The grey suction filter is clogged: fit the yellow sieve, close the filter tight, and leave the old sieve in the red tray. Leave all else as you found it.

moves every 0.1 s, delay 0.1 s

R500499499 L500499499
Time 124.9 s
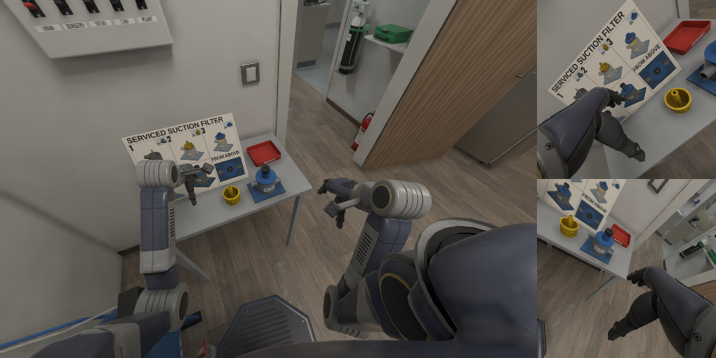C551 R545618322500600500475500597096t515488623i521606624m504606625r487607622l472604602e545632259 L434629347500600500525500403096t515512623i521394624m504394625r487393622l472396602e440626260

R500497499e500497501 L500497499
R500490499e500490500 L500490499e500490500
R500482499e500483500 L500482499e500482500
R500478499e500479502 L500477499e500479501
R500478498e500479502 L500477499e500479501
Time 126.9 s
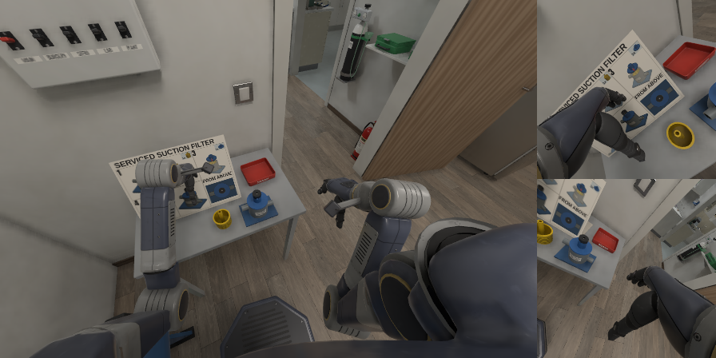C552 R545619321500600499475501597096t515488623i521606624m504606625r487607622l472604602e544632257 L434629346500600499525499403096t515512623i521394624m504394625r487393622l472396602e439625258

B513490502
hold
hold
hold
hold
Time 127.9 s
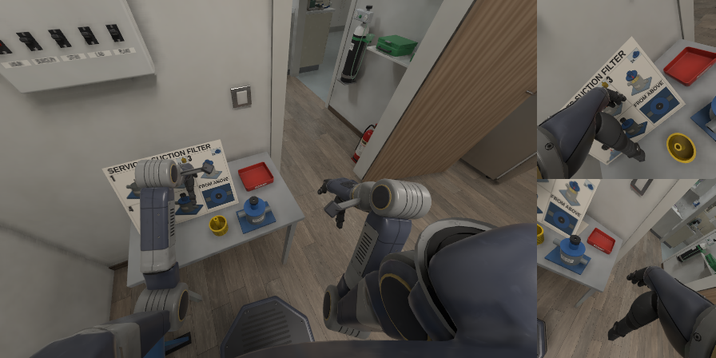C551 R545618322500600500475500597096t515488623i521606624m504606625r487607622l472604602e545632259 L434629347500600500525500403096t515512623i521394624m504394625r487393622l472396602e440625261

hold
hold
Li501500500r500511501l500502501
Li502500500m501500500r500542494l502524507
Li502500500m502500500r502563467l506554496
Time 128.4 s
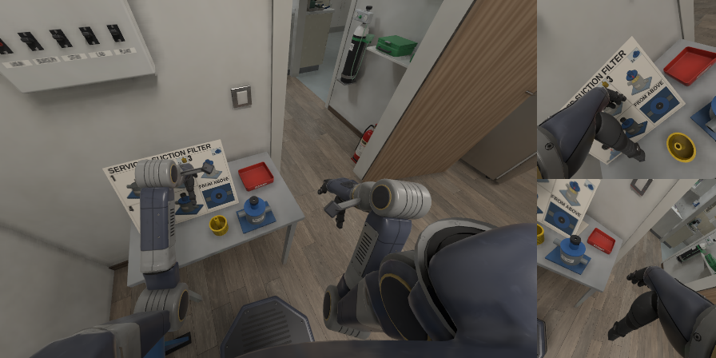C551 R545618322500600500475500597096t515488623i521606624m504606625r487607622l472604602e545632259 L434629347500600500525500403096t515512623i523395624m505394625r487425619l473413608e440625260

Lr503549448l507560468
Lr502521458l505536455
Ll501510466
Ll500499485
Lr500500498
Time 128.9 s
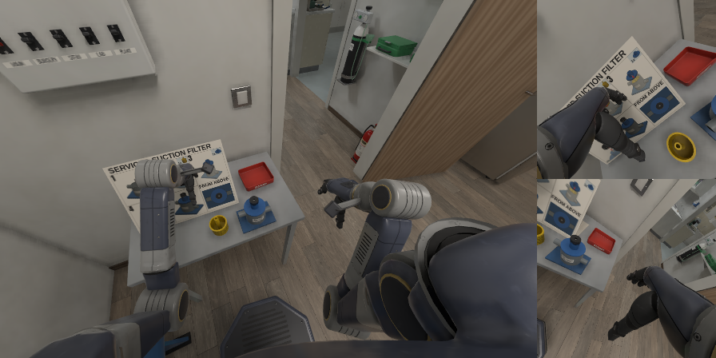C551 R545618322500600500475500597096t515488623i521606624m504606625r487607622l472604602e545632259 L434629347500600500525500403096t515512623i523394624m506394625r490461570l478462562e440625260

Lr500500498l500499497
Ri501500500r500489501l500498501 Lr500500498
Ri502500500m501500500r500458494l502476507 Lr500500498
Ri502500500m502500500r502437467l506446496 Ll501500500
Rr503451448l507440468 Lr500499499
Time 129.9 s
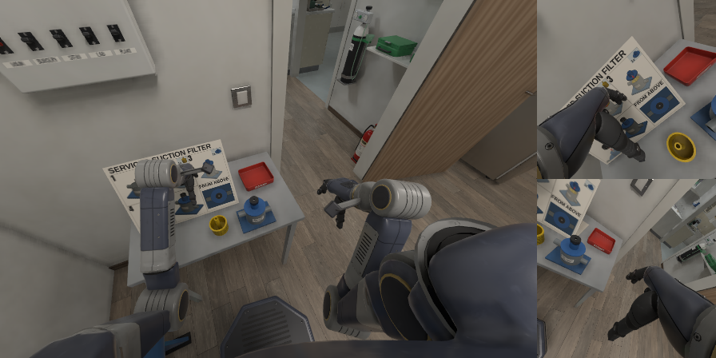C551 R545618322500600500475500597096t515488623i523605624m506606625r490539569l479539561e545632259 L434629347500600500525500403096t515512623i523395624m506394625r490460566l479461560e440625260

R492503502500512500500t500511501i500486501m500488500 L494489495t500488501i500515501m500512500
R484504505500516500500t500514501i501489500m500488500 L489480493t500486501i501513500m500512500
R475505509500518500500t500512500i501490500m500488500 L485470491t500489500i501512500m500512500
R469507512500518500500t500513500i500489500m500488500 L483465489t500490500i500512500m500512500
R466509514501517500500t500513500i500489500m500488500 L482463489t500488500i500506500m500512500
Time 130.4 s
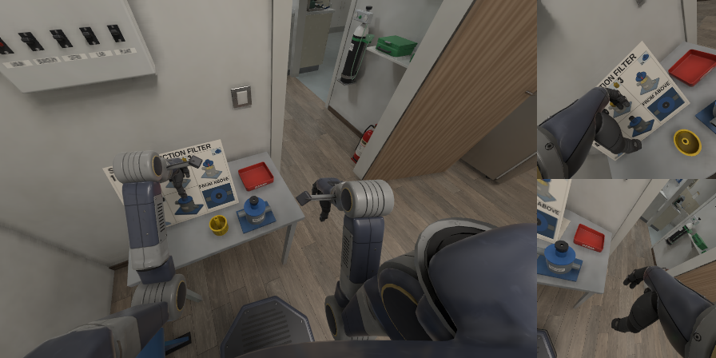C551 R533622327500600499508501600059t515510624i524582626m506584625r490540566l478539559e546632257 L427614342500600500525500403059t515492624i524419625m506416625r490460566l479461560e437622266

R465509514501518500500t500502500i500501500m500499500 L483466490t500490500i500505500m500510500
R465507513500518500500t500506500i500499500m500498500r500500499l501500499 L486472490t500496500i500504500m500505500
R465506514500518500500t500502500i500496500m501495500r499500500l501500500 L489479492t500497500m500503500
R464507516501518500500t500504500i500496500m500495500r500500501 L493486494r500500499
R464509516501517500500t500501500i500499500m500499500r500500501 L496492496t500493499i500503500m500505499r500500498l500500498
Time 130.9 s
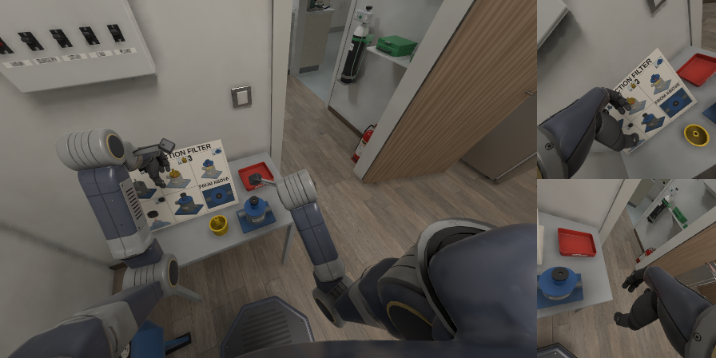C551 R515626335500600500538500592047t515516624i524578626m506578625r490540566l479539559e539630268 L421603339500600500525500403045t515484625i524424625m506423625r490460566l479461560e433616274

R464510515500517500500t500507499i500497499m500498499r500500499l500500499 Lt500498500i500501500m500502500r500500499l500501500
R464511515500518501500t500499500i500499500m500499500r500500499l500500501 Lt500501500i500499500m501499500r500500501l500500501
R464512514500518501500t500504500i500496500m500496500l500500499 Lr500500501l500500501
R467512512500517500500t500498500i500499500m500499500l500500501e471487514
R471513511501517500500t500499500i500501500e471487509
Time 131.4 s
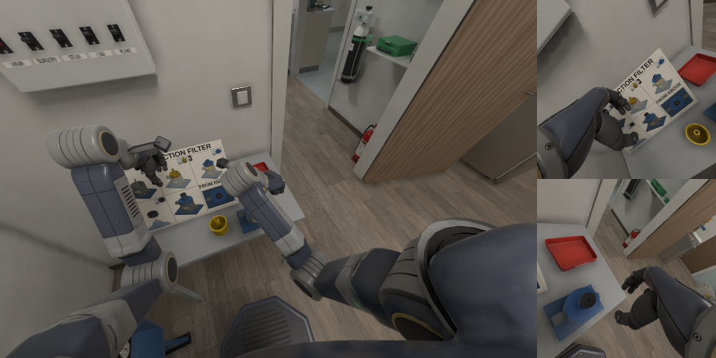C551 R495633343501600499567500574041t515519624i524575625m506575625r490540566l479539559e525625279 L421602338500600500525500403044t515483624i524424625m507424625r490460566l479461560e433616275

R477514510501517501500i500501500m500501500e473487506
R483514508500517501500i500501500e475487505
R489511505500518501500e477488502
R495509502500518501500e478489499
R499506500500512500500e485492498
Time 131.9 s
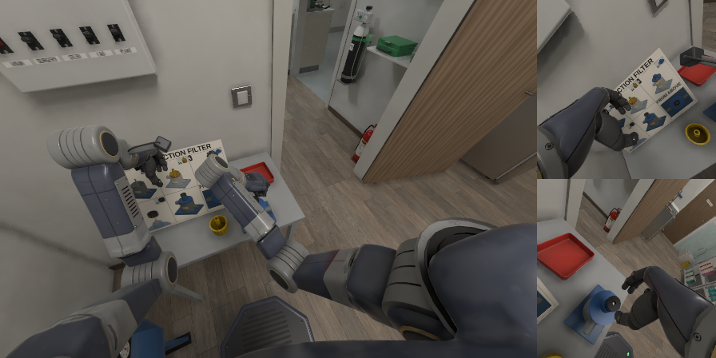C551 R486640347500600499588500547044t515518624i524576625m506576625r490540566l479539560e511618280 L421602338500600500525500403044t515483624i524424625m507424625r490460566l479461560e433616275

R501502499501505500500
hold
hold
hold
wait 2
R501499499
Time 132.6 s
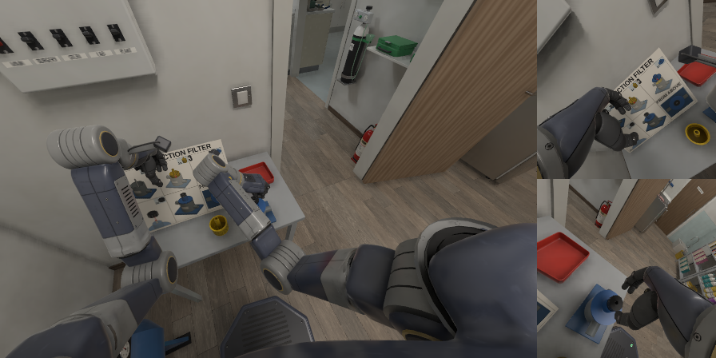C551 R486640347500600500590500543044t515518624i524576625m506576625r490540566l479539560e510617280 L421602338500600500525500403044t515483624i524424625m507424625r490460566l479461560e433616275

L502499499
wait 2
R501500499t500501500i500499500
R501505499t500503500i500498500m500499500l500500499
R501511498t500508499i500496499m500497499r500500499l500500498
R502515498t500502500i500499500m500499500r500500501l501500500
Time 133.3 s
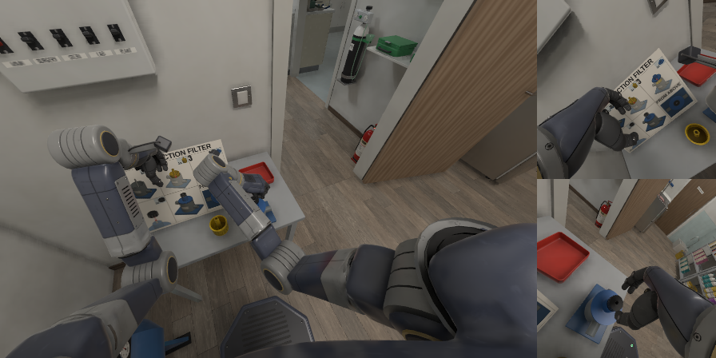C551 R486642347500600500590500543041t515519624i524575625m506576625r490540566l478539559e510618279 L421602338500600500525500403044t515483624i524424625m507424625r490460566l479461560e433616275

R502517499t500498500m500499500r500500501
R502514500500500500500m500500501l500500501
R502510499
hold
hold
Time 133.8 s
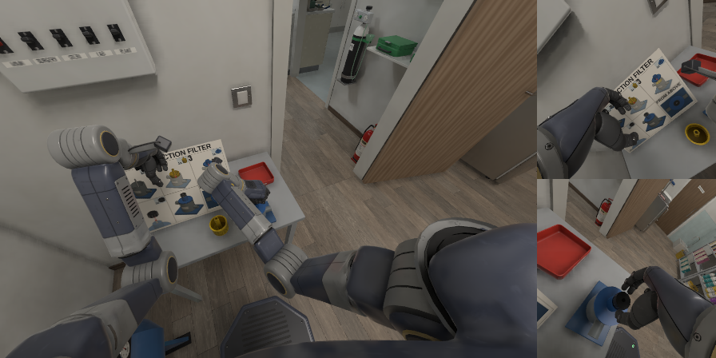C551 R487650347500600500590500543040t515519624i524575625m506574625r490540566l478539560e512619278 L421602338500600500525500403044t515483624i524424625m507424625r490460566l479461560e433616275

hold
hold
Rt500504500i500496500m500495500
R500499499t500505500i500495500
Ri500495500m500494500
Rt500504500i500495500m500494500
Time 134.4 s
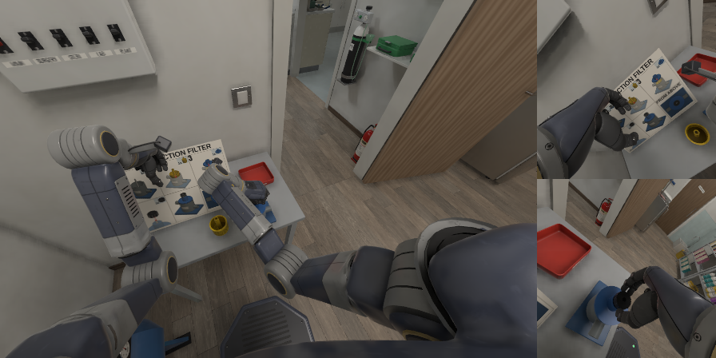C551 R486649347500600500590500543031t515523624i524570626m506568626r490540566l478539560e512619278 L421602338500600500525500403044t515483624i524424625m507424625r490460566l479461560e433616275

Rt500499500i500495500m500494500
R501499499t500503499i499498499m500498499
Rt501514497i499494498m500494497r500501498l501500498
R500499499500496500500t502524494i498490497m500491496r500500497
R500499499500478500500t503525493i499488497m500489496r500500497l501500497
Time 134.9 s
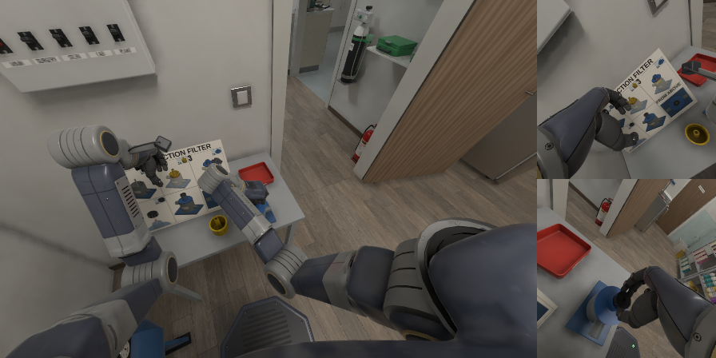C551 R486649347500600500587500550027t515525624i523568625m506566625r490540564l479539558e512620278 L421602338500600500525500403044t515483624i524424625m507424625r490460566l479461560e433616275

R500500500500459500500t503525492i499487496m499488495r500500497 L501499498
R501500500500451500500i499486496m499487495r500500497l501500497
R501500500500450501500i498486496r500500497
R500500499500450500500r500500497l500500498
R500500499500449500500r500500497l500500498
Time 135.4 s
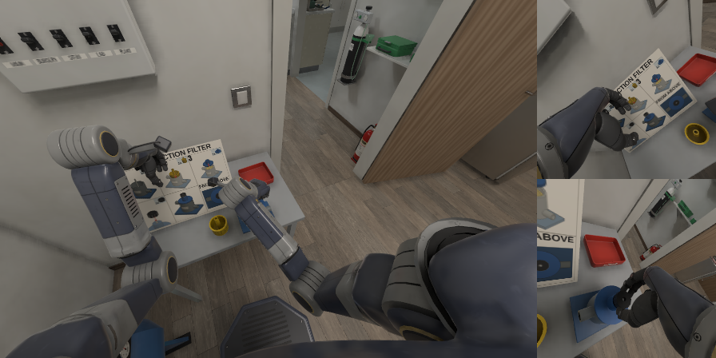C551 R486649347500600500521500598026t515526624i524568625m505566625r490540560l479539554e531629269 L421602338500600500525500403044t515483624i524424625m507424625r490460566l479461560e433616275

R500500498500449500500
R500500497500450500500t502524492r500501498l500501498
R500500497500450500500
R500500497500449500500
R500500496499449500500t501523493i498485496r499501499l500501499
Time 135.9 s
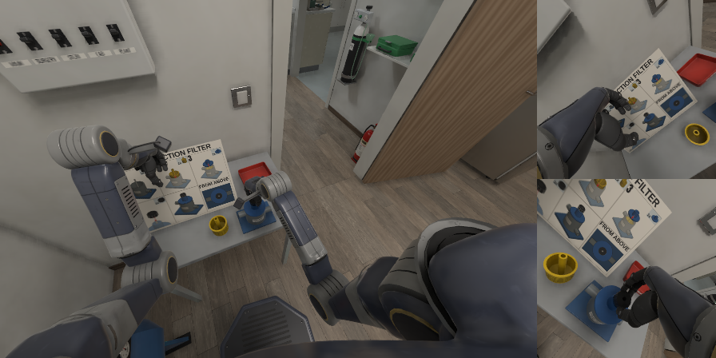C552 R486649347501600501425500566026t515526624i524569625m505566625r491541557l479540552e538630267 L421602338500600500525500403044t515483624i524424625m507424625r490460566l479461560e433616274

R500500496499449500500
R501500496499449500500
R501500496499448500500t503523493r500502499l500501499e486485540
R501500496498448499500
R501500496498449499500
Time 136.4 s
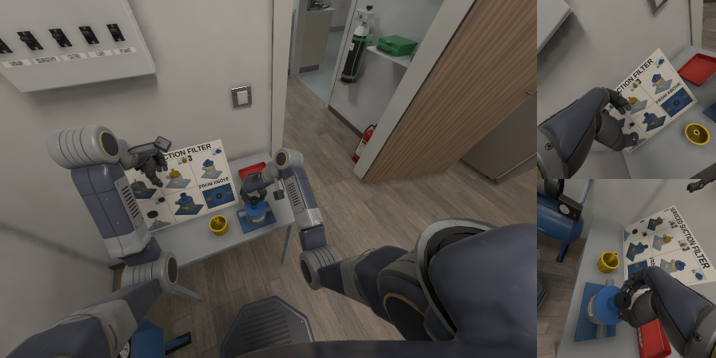C552 R486649347500600502403500474026t513525624i523568625m505566625r490543556l478542550e533624286 L421602338500600500525500403044t515483624i524424625m507424625r490460566l479461560e433616274

R502500496499449499500
R502500496499450499500
R503500496498455499500
R503500497499461499500t504525492m501489495e497474530
R503500497499468498500e505476528
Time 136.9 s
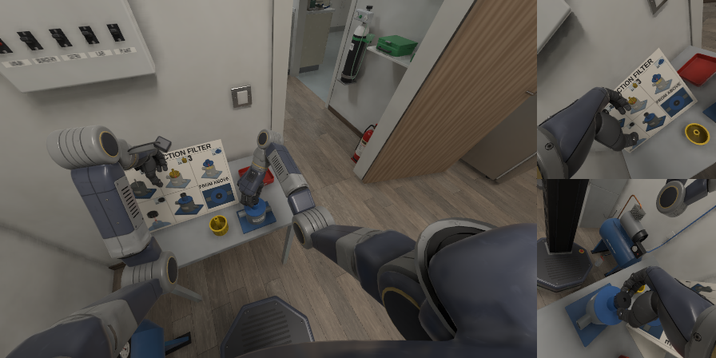C552 R486649347498600501450500414026t514525624i523567625m506565625r490543556l478542550e530611305 L421602338500600500525500403044t515483624i524424625m507424625r490460566l479461560e433616274

R504500497499482498500
R505500498499494499500
hold
hold
Rt503518495i499491498m500492497
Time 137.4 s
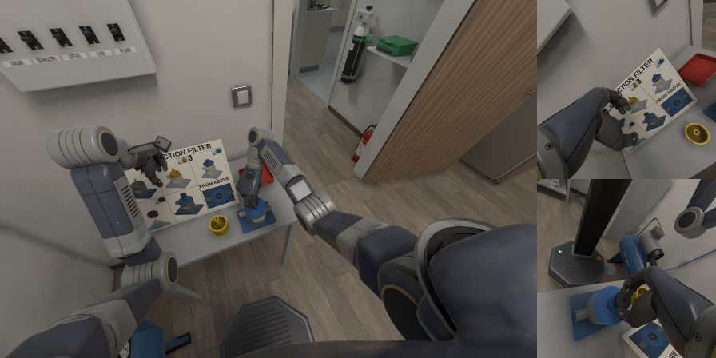C552 R486649347498600501465500406027t514525624i524567625m506566625r490543556l478542550e531607310 L421602338500600500525500403044t515483624i524424625m507424625r490460566l479461560e433616274

Rt501505499i500497499m500498499
R504500498t500499500i500501500m500501500
R504500498499504498500t500498500i500502500m500502500
R503500498499522498500t500497500i500503500m500503500
R502500498499541499500t501497500i500504500m500505500
R502500498500549500500t502496500i500505500m500507500r500499502l500499501
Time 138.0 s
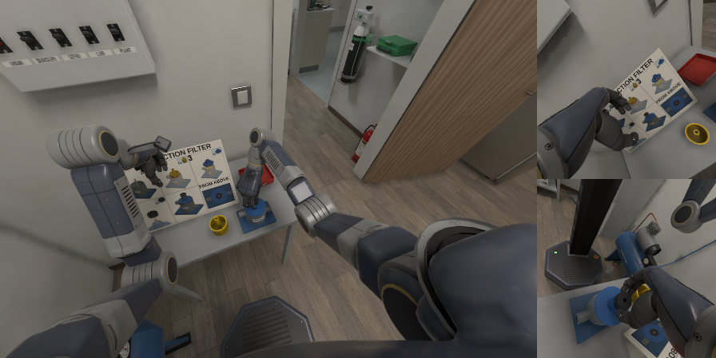C552 R486649347500600500444500417034t513521624i524570625m506569625r490543556l478542550e534613304 L421602338500600500525500403044t515483624i524424625m507424625r490460566l479461560e433616274

R501500499500551500500t501498500m500505500r500498506l501498505
R501500499500551500500t501499500r500499504l501497505
R501499498500550500500r500497504l501499505
R501499498500550500500r500499505l500500504
R500500499500550500500
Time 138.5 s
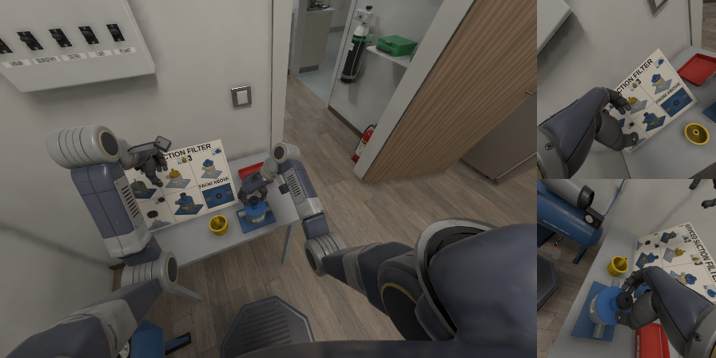C551 R486649347500600500400500510041t515518624i524575625m506575625r490540563l479539557e539627282 L421602338500600500525500403044t515483624i524424625m507424625r490460566l479461560e433616275

R500500499500550500500r500501503
R500499499500550500500l500500501
R500499498500550499500r500500501
R500499498500550499500
R499499499500550500500
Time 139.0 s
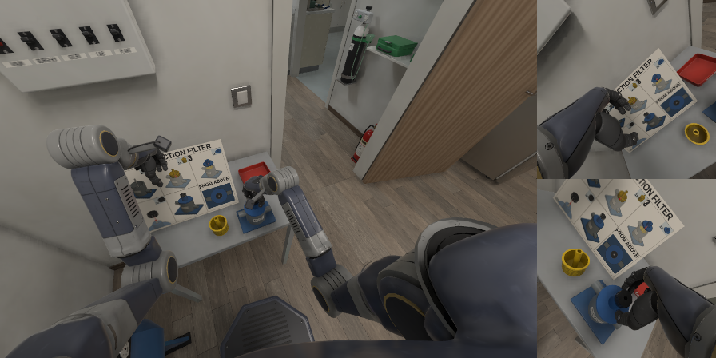C551 R486649347500600499444501583041t515518624i524575625m506575625r490540566l478540559e541631268 L421602338500600500525500403044t515483624i524424625m507424625r490460566l479461560e433616275

R499500499500550500500
R499500500500551499500
R500500500500551499500
R500500499500551499500
R500500499499551499500
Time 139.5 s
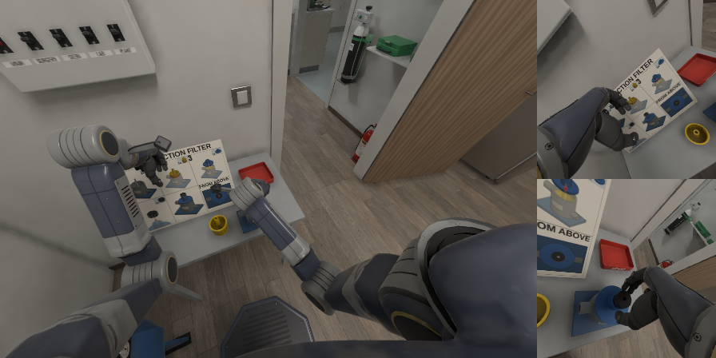C551 R486649347499600500545500589042t515518624i524575625m506575625r490540566l478540559e530628274 L421602338500600500525500403044t515483624i524424625m507424625r490460566l479461560e433616275

R499499499499551499500
R499499498499547499500
R500498497499529499500
L501499499
hold
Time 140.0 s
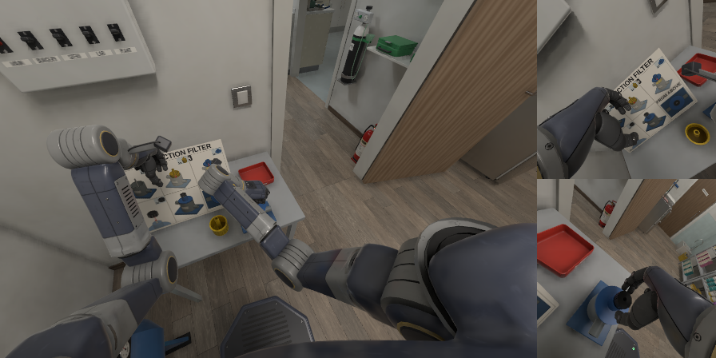C552 R486649347500600500590500543042t515518624i524575625m506575625r490540566l478540559e516620282 L421602338500600500525500403044t515483624i524424625m507424625r490460566l479461560e433616275

R501499499500500500500
hold
hold
R501500500t500504500i500496500m500496500
R501500501t500505500i500495500m500495500
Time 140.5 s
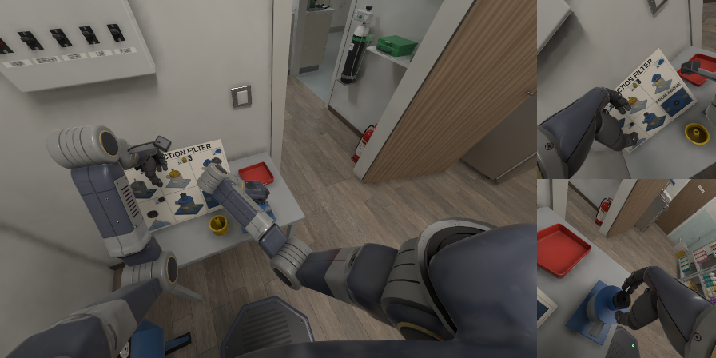C551 R486649347500600500590500543041t515518624i524575625m506575625r490540566l478540559e515620282 L421602338500600500525500403044t515483624i524424625m507424625r490460566l479461560e433616275

R501499501i500495500m500495500
Rt500504500i500495500m500495500
R501500500t500499500i500495500m500495500
R500500500500496500500i499500500m500495500
R500500499500478500500t501507499i500498499m500498499r500500499
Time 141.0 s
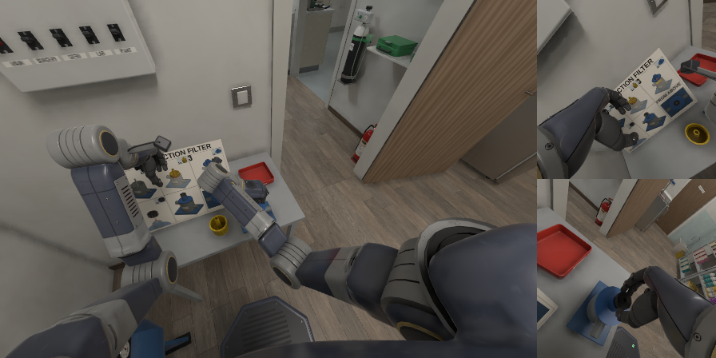C551 R486649348500600500590500544031t515521624i524568626m506568626r490540566l478540559e516620283 L421602338500600500525500403044t515483624i524424625m507424625r490460566l479461560e433616275

R500500499500459500500t501514498i499495499m500496498r500500497l501500498
R501500499500451500500t501518496i499491498m500493497
R501499499500450501500t501514496i499492498r500500497l501500497
R501500499500450501500t500512497i499493498m500494498r500500497
R500500500500449500500t500513497i499492498m500493498r500500497l500500498
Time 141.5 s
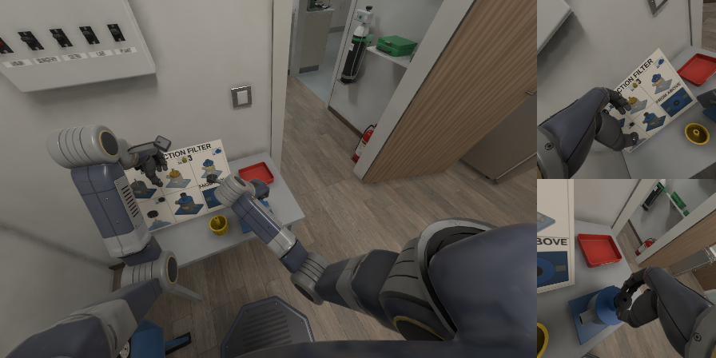C551 R486649348500600499530501595028t515524624i524568625m506567625r490540562l479540556e534629272 L421602338500600500525500403044t515483624i524424625m507424625r490460566l479461560e433616275

R501499499501449500500t500516496i499492498m500493497r500500497l500500498
R501499499501450500500r500500497l500501498
R501500499500450500500l500501498
R501500500500449500500m500493498r500501498l500501498
R501500499500449500500
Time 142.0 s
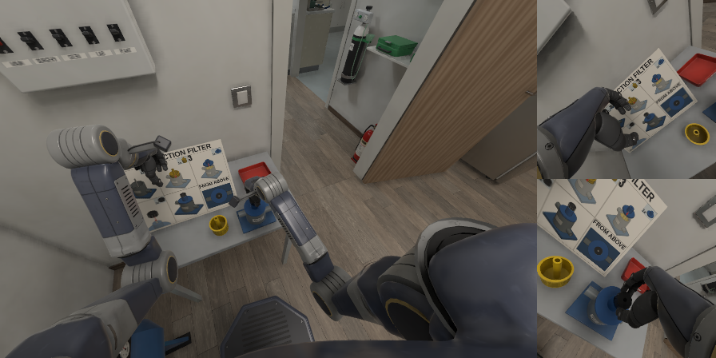C551 R486649348501600500438501579028t515524624i523568625m506567625r490540558l479541553e541630270 L421602338500600500525500403044t515483624i524424625m507424625r490460566l479461560e433616275

R501499499500450500500
R501500499499449500500r499501499l500501499
R502500499499449500500
R502500499499449500500
R502500499499449500500i499491498r500501499l500500499
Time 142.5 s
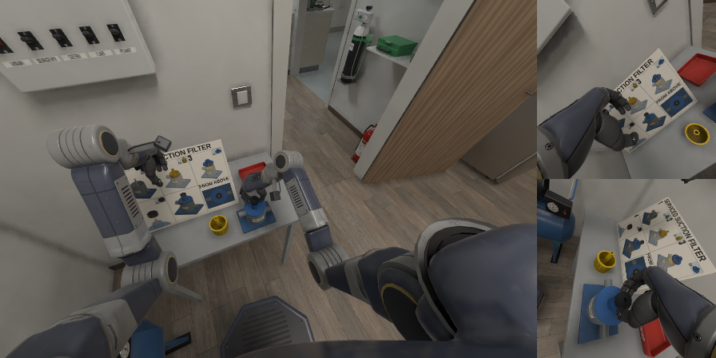C551 R486649348500600501400500494028t515524624i524568625m506567625r490542557l478542552e538624289 L421602338500600500525500403044t515483624i524424625m507424625r490460566l479461560e433616275

R502500499500449499500
R501500499500449499500
R502500499499449499500
R502500499499452499500
R502500499499470499500
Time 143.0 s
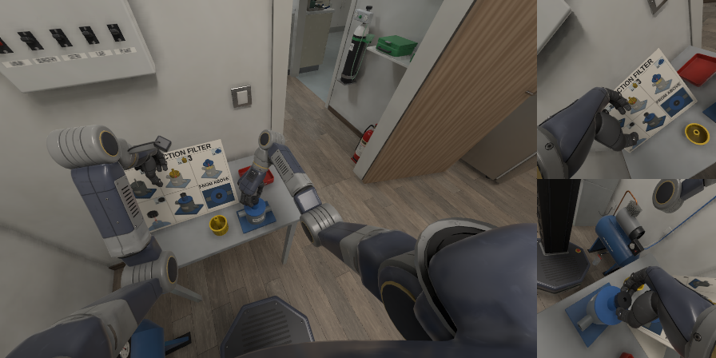C551 R486649348499600501449500414028t515525624i524568625m506567625r490542556l478542551e532608309 L421602338500600500525500403044t515483624i524424625m507424625r490460566l479461560e433616275

hold
hold
hold
Rt500511497i499493498m500495498
R502500499500499499500t500504499i500498499m500498499
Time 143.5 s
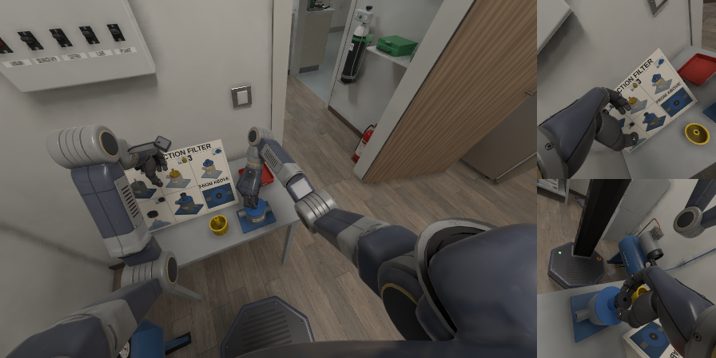C551 R486649348499600500464499407028t515525624i524568625m506567625r490542556l478542551e531606311 L421602338500600500525500403044t515483624i524424625m507424625r490460566l479461560e433616275

Rt500499500i500501500m500501500
R502500499501504499500t500498500i500502500m500502500
R502500499501522499500t500497500i500503500m500503500
R502500498500541500500t500496500i500504500m500504500
R501500498500549501500i500504500m500505500r500500503l501498504
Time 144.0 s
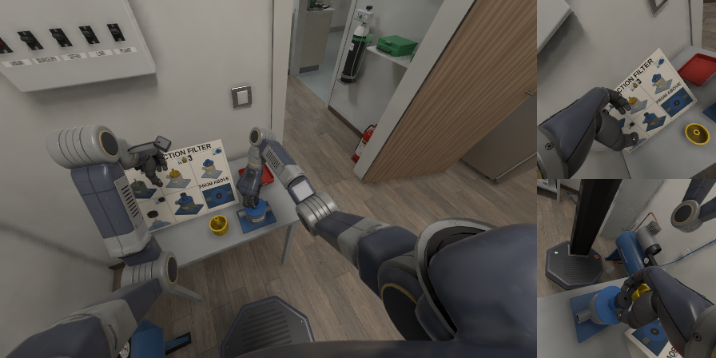C552 R486649347500600500436500423036t515521624i524572625m506572625r490542556l478542551e535612305 L421602338500600500525500403044t515483624i524424625m507424625r490460566l479461560e433616275

R501499499500550500500r500499504l500499503
R501499499500550500500r500498507l501498506
R500499499500550500500r500500504l500499503
R500499499500550500500r500500503l500500503
R500499499500551500500m500499500r500500502l500500502
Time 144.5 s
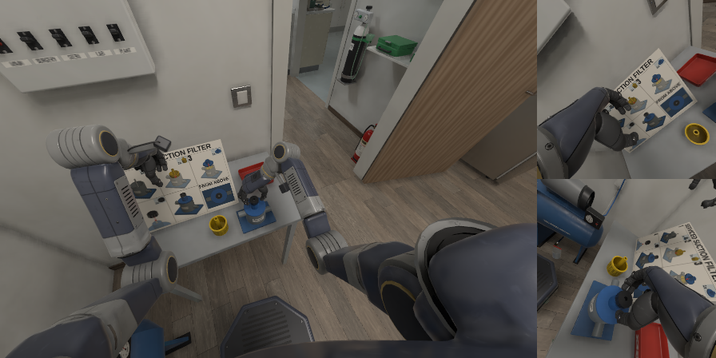C551 R486649348500600500400500500041t515519624i524575625m506575625r490541563l478539557e539626283 L421602338500600500525500403044t515483624i524424625m507424625r490460566l479461560e433616275

R500500498500551500500r500500502
R499500498500550500500r500500502l501500501
R499500499500550500500l501500501
R499500499501550499500r500499501
R499499499501550499500
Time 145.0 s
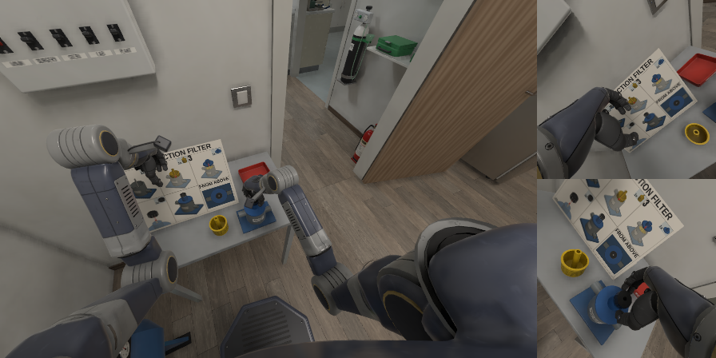C551 R486649348500600499444501583040t515519624i524575625m506575625r490541565l479539559e541631269 L421601338500600500525500403044t515483624i524424625m507424625r490460566l479461560e433616275

R499499499500550500500
R499500499500550499500
R499500499500551499500
R500500499500551499500
R500500499499551499500
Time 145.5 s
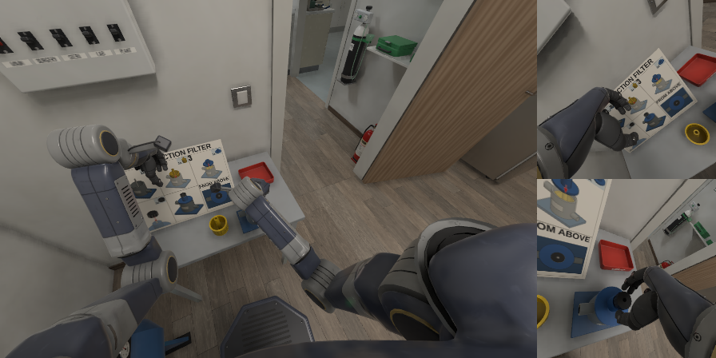C551 R486649348499600500537500593040t515519624i524575625m506574625r490540566l479539559e530627276 L421602338500600500525500403044t515483624i524424625m507424625r490460566l479461560e433616275

R500500499499551499500
R500499498499547499500
R501498498500528499500
R501499498500509500500
hold
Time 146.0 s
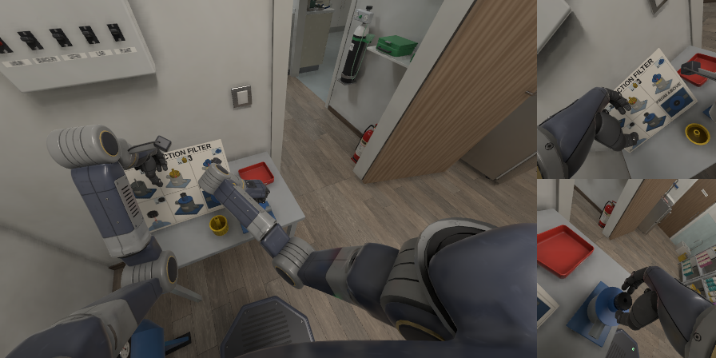C552 R487649347500600500590500543040t515519624i524575625m506574625r490540566l479539559e517620283 L421602338500600500525500403044t515483624i524424625m507424625r490460566l479461560e433616275

R501499499
Rt500503500i500496500m500496500
Rt500504500i500495500m500495500
R500500499m500495500
R500500498t500499500i500495500m500495500
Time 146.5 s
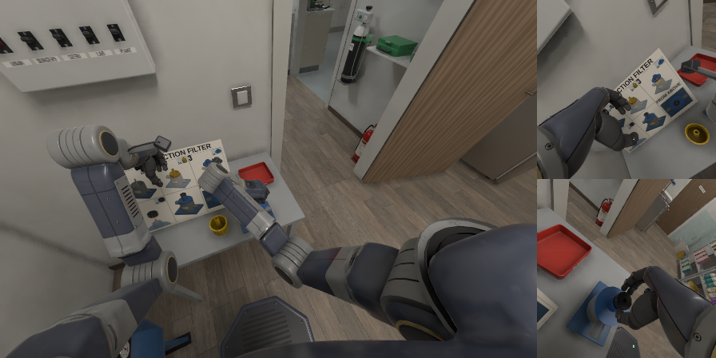C551 R486649347500600500590500543033t515522624i524570625m506570625r490540566l479539559e516619283 L421602338500600500525500403044t515483624i524424625m507424625r490460566l479461560e433616275

Ri500495500m500495500
R501499498i500498500m500500499
R500499498500497500500t501506500i499498500m500498499
R499499499500479500500t501513498i499495498m500495498r500500497l500500498
R500499499500459500500t502517497i499492498m499492498
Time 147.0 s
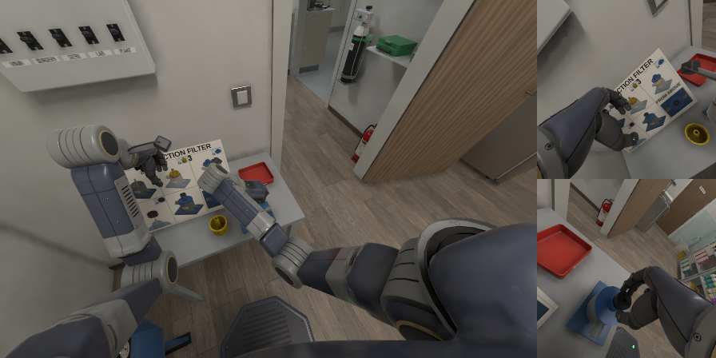C552 R486649347500600500583500555030t515524624i524568626m506568625r490540565l479539559e519621281 L421602338500600500525500403044t515483624i524424625m507424625r490460566l479461560e433616275

R501499498500451500500r500500497l501500497
R500499498500449500500t501513497i499491498m500492498r500500497
R500500499500449500500t500514496i499489497m500491497l501501498
R499500498500449500500r500500497l500500498
R499500498500449501500t499514497l500500498
